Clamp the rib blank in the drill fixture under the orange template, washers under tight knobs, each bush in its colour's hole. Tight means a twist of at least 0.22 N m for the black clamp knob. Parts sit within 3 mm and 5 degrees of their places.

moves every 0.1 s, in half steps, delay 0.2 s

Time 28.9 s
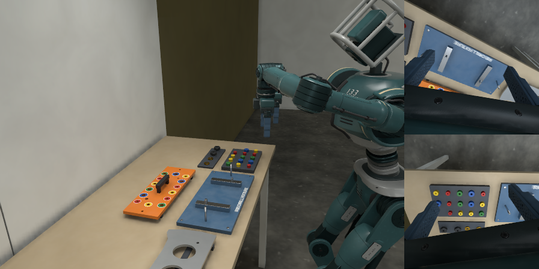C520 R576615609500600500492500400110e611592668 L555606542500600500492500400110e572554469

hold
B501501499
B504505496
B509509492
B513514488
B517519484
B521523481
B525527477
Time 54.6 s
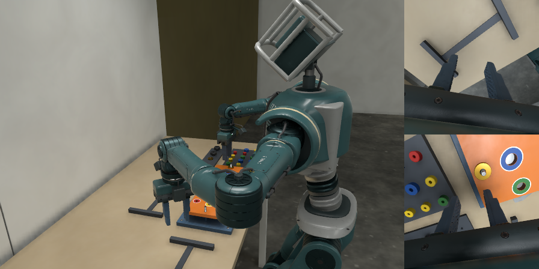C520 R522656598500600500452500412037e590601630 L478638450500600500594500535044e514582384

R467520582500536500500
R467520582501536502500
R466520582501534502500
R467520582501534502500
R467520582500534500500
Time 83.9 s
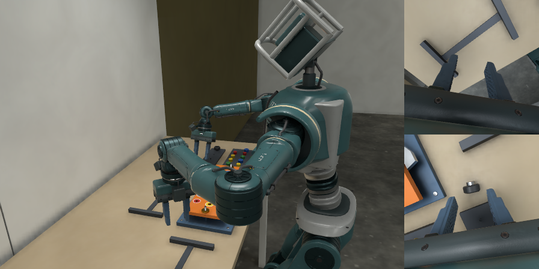C520 R493662611484595472413500549047e576601626 L478638450500600500594500535044e514581384

R500498504465500520500
R500500504467500519500
R500502504467500519500
R503506505467500519500
R503522505472500516500
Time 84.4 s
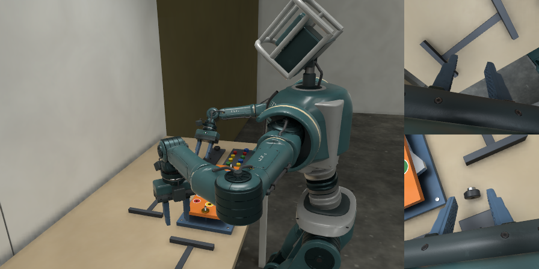C520 R494662612469578445413500549047e583606626 L478638450500600500594500535044e514581384

R500544504484500509500
R498546501493500504500
R499526498
R500506500
hold
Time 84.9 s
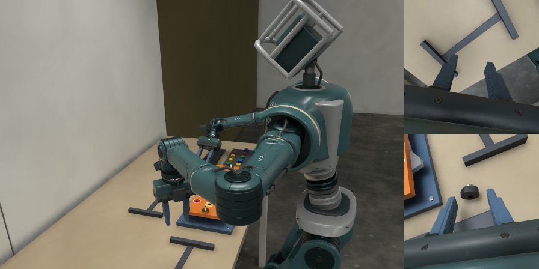C520 R494670613463564433413501549047e582614623 L478638450500600500594500535044e514581384

hold
R499510491
R497522483500502500500
R494526478
R491520480
R489518481
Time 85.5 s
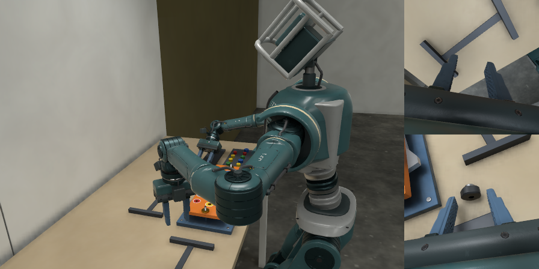C520 R494673611462564433413501550047e582615622 L478638450500600500594500535044e514581384

R490518483
hold
R498504497
hold
hold
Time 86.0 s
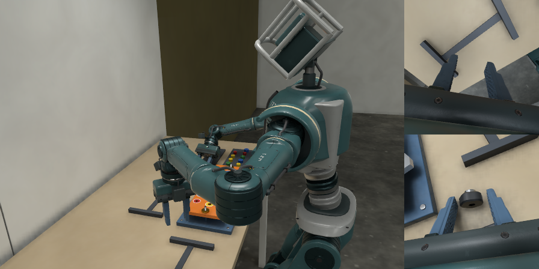C520 R492677607462564433413500550047e580618620 L478638450500600500594500535044e514581384

R500500500500500500473
hold
hold
hold
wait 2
R500482500
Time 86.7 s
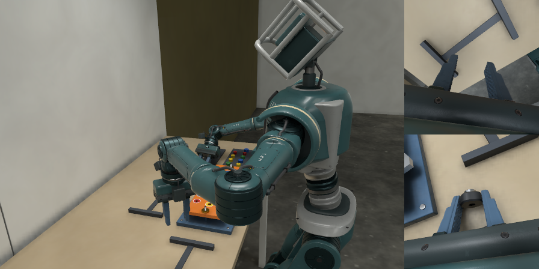C520 R492677607462564433413500550031e580618620 L478638450500600500594500535044e514581384

R500454500502500499500
R500446500509500495500
R502466499521500488500
R502486499529500483500
R501496502533500481500
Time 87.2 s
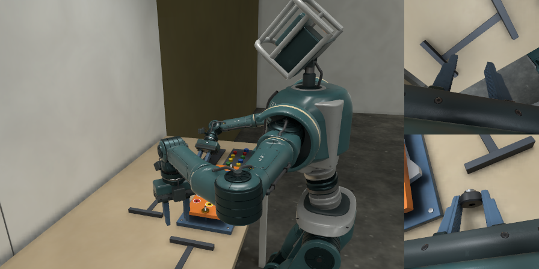C520 R492670607463567435413500550031e582614623 L478638450500600500594500535044e514581384

R502500503534500478500
R501502502534500478500
R501502502533498481500
R501500502533498481500
R504500502533500481500
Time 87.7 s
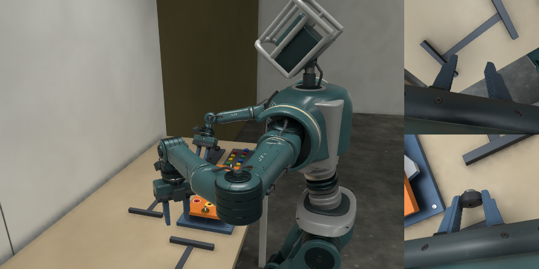C520 R492668607476587458413500550031e579607625 L478638450500600500594500535044e514581384

R502502503535500480500
R502502503535500480500
R502500503533500481500
R502500503533500481500
R504502502532500479500
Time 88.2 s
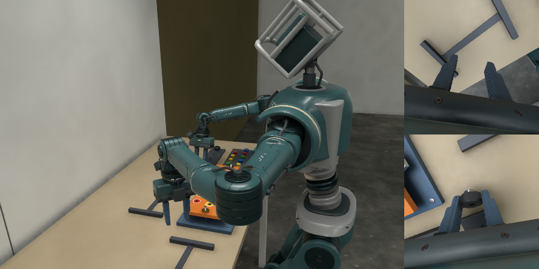C520 R492668608492599486413500549031e571602624 L478638450500600500594500535044e514581384

R502502503534500478500
R502502503535500480500
R502500503533500481500
R502500503533500481500
R500500504533500481500
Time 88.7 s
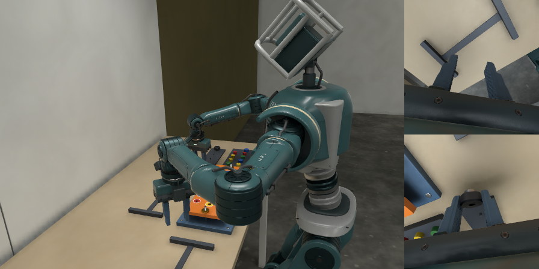C520 R493668609510598516413500549031e559599618 L478638450500600500594500535044e514581384

R501502502533500481500
R501502502533500481500
R501504502535500480500
R499516503528500484500
R500538500517498490500
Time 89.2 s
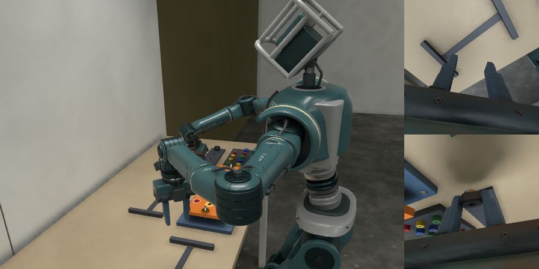C520 R493668610525586544413500549031e548599609 L478638450500600500594500535044e514581384

R500542500
R500524500502500499500
R500506500
hold
hold
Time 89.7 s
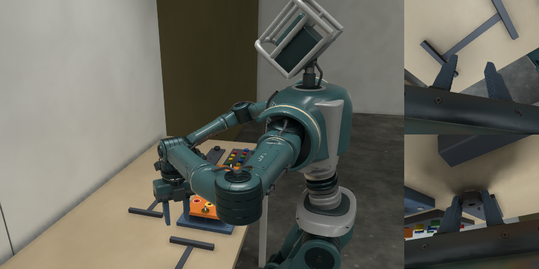C520 R493675610531577556413500549031e542603601 L478638450500600500594500535044e514581384

R500504500
R500508500
R500512500
R500512500
hold
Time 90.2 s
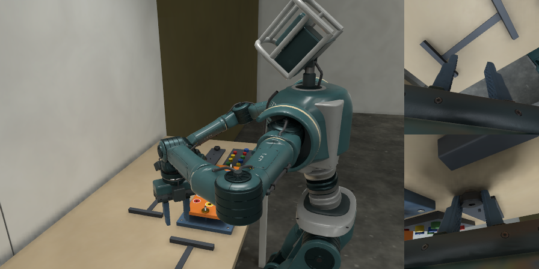C520 R493675610532577556413500549031e542604601 L478638450500600500594500535044e514581384

hold
R500508500500500500515
R500502500500500500513
R500478500
R499454503498498501500
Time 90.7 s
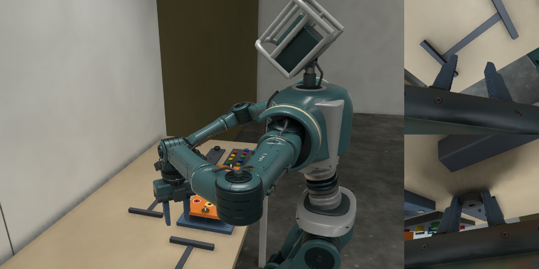C520 R493676610532576556413500549037e542604600 L478638450500600500594500535044e514581384

R500454500490490503500
R500472500484480505500
R498486501481474507500
R499496498479474508500
R499498498477474509500
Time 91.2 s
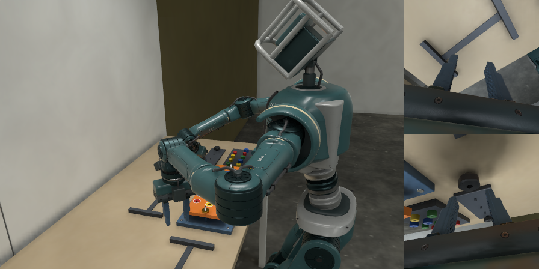C520 R493668610525581553409501540044e545599607 L478638450500600500594500535044e514581384

R499500498476474507500
R497500499478472506500
R497500499478472506500
R496498498477474504500
R498500497476474502500
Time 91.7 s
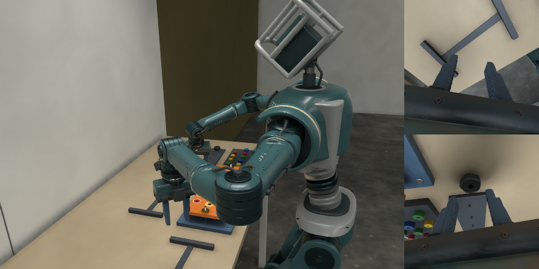C520 R493667610508591540401502516044e554596616 L478638450500600500594500535044e514581384

R499500498478472501500
R499500498477472500500
R499500498477474500500
R499500498477474500500
R499500498477474497500
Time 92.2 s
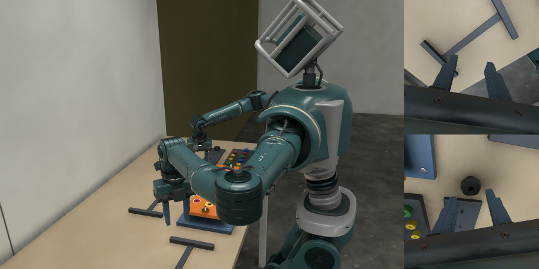C520 R492667609500598520400502491044e561596621 L478638450500600500594500535044e514581384

R499504498477474497500
R497512499483478498500
R500518500488484500500
R500512500493492500500
R500504500
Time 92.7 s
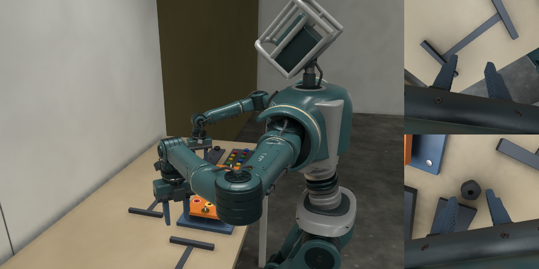C520 R492669609500600502405501470044e564597622 L478638450500600500594500535044e514581384

hold
hold
R502506499500512500500
R501510497500522500500
R501514497500522500500
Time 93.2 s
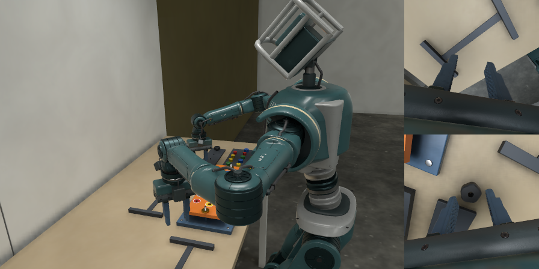C520 R492670609500600500405500469044e564598622 L478638450500600500594500535044e514581384

R501516497500518500500
R502522499
R500522500500504500500
R500516500
hold
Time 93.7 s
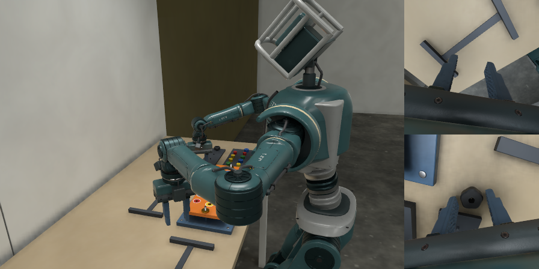C520 R492675608500600500401500483044e564599621 L478638450500600500594500535044e514581384

hold
hold
R500498500500500500475
hold
hold
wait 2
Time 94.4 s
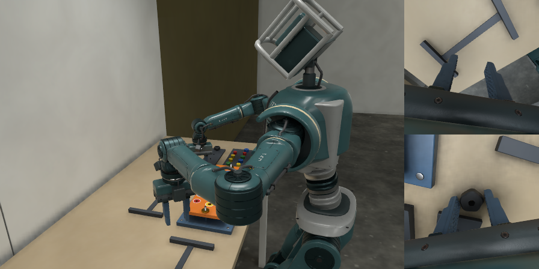C520 R492676608500600500401500484035e564600621 L478638450500600500594500535044e514581384

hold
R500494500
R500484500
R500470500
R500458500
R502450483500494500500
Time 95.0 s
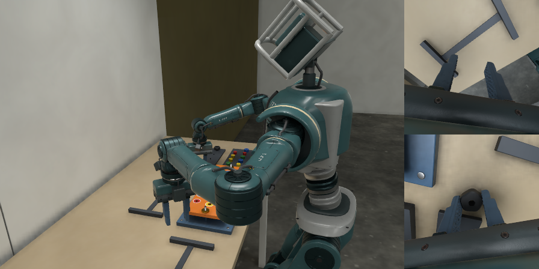C520 R492674608500600500401500484032e564600621 L478638450500600500594500535044e514581384

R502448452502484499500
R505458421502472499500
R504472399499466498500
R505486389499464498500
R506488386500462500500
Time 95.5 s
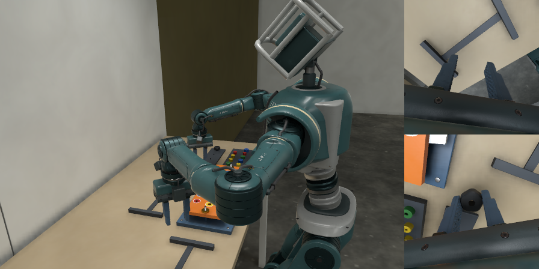C520 R493662599500600500404500473032e564595622 L478638450500600500594500535044e514581384

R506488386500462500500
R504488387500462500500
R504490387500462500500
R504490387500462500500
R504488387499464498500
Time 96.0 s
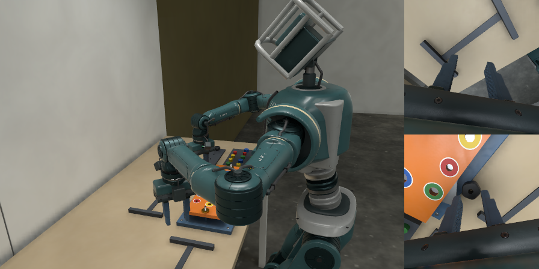C520 R494659570500600500418500443026e554595615 L478638450500600500594500535044e514581384

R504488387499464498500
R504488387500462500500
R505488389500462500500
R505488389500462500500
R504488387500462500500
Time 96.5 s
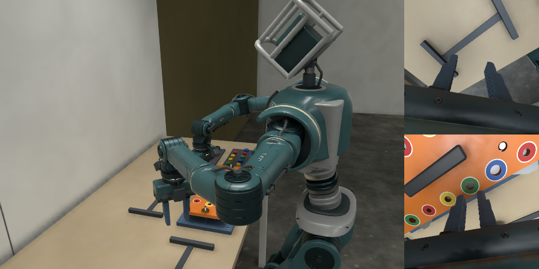C520 R495656540500600500442500419019e539595601 L478638450500600500594500535044e514581384

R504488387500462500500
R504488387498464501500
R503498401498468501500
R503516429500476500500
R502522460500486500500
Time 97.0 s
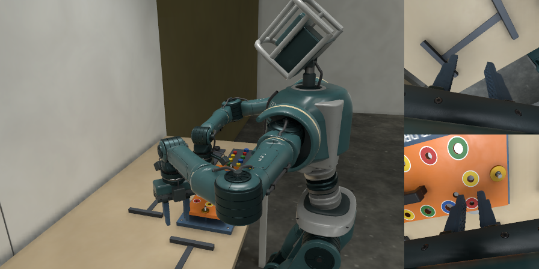C520 R497652510500600500472500404019e527594579 L478638450500600500594500535044e514581384

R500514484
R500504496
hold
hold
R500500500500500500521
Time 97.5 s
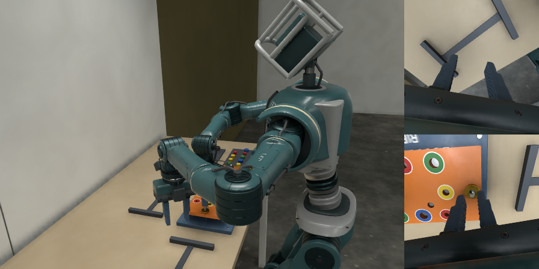C520 R497655500500600500484500401019e525595569 L478638450500600500594500535044e514581384

hold
hold
hold
hold
hold
R500492500
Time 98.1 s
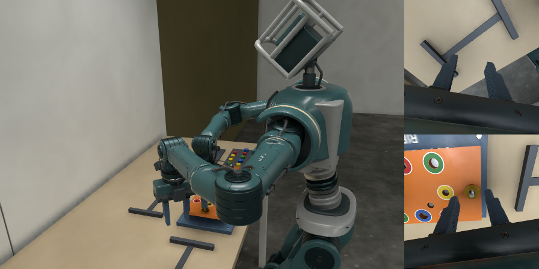C520 R497655500500600500484500401040e525595569 L478638450500600500594500535044e514581384

R500480500
R501472502
R501470502
R500478500500522500500
R499490498500560500500
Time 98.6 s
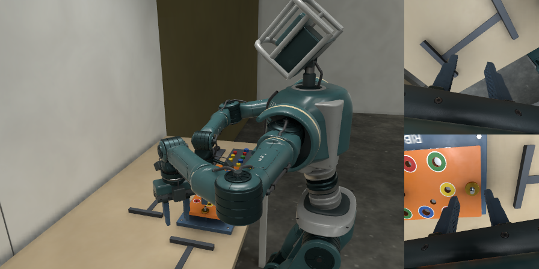C520 R497651500500600500484500401040e525594570 L478638450500600500594500535044e514581384

R499498498500588500500
R500500500500596500500
R500500500500598500500
R500500500500600500500
R498500501500600500500
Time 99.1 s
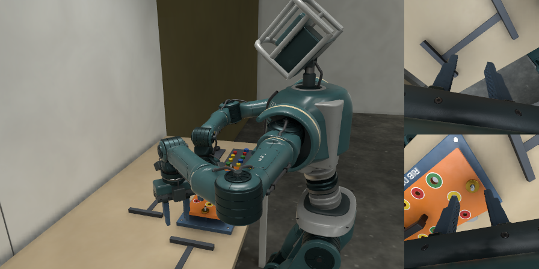C520 R497649500500600500429500429040e525593570 L478638450500600500594500535044e514581384

R500500500500600500500e503518498
R497494506498582501500
R491482517494548501500
R481480532488528503500
R473488546482526506500
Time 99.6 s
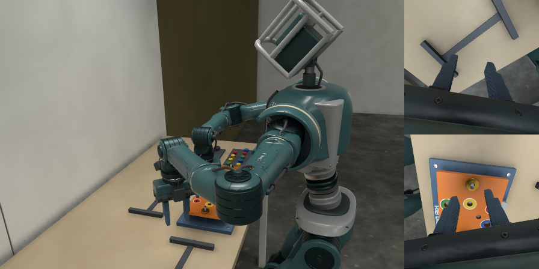C520 R497648501499600499400500503040e526596570 L478638450500600500594500535044e514580384

R468498553481528507500
R467500554481528507500
R467500554478530506500
R467500554478530506500
R465500555479530508500
